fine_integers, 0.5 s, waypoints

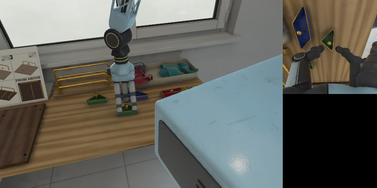R 698 76 110, -1 0 -100, -94 34 1, 35, tips 0 -30 176, 30 125 157, 0 28 178, -30 122 159. Camera 63 298 611, 72 -35 -60, -46 -89 -4
69785,7602,10975,18010,-25640,-61,3483,0,-3004,17581,3034,12476,15678,0,2809,17785,-3034,12199,15942

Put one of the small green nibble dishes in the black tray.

69791,7795,5479,17993,-25757,57,3498,0,-3019,17575,3034,12484,15669,0,2821,17779,-3034,12594,15550
